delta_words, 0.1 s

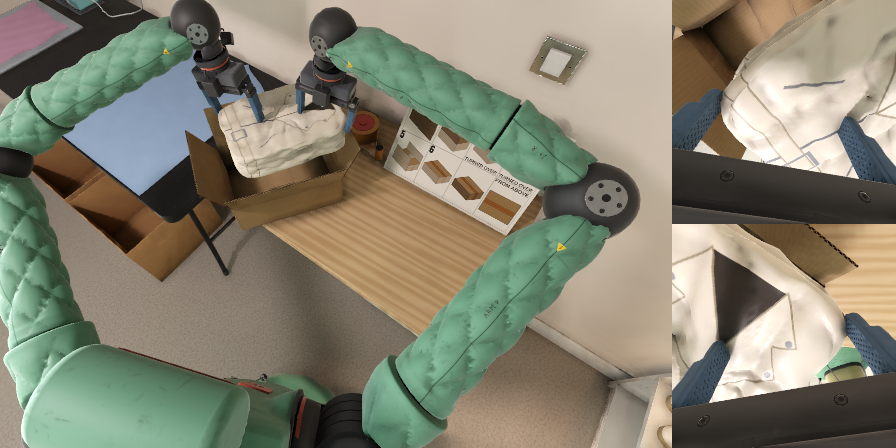R -40 590 617, -13 99 6, 91 14 -39, 110. L -245 590 636, 13 99 -6, 91 -14 -38, 110. Camera 1703, -2 87 49, 100 2 0

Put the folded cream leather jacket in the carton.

R left 49 up 1 away 16 cw 3 tipleft 1 close 1 L left 34 up 1 away 27 cw 4 tipright 1 close 2
